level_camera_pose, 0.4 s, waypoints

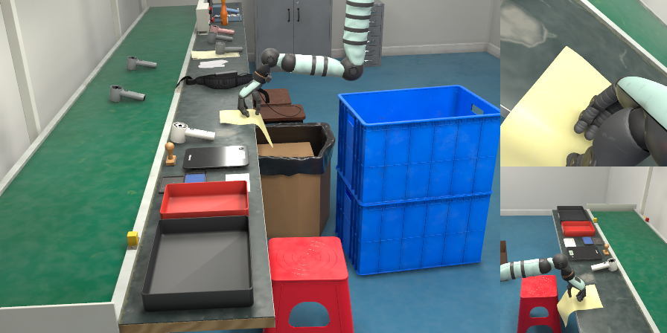R -22 775 2207, 15 99 0, -99 15 0, 24, tips 15 27 124, 22 66 125, 5 67 125, -13 67 122, -32 68 109. Base. Camera 792, -2 42 91, 100 4 0
R495694802515599500401515500024t500500500i500500500m500500500r500500500l500500500 B500500500

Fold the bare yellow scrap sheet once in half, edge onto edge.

R497695802495600500400495500023
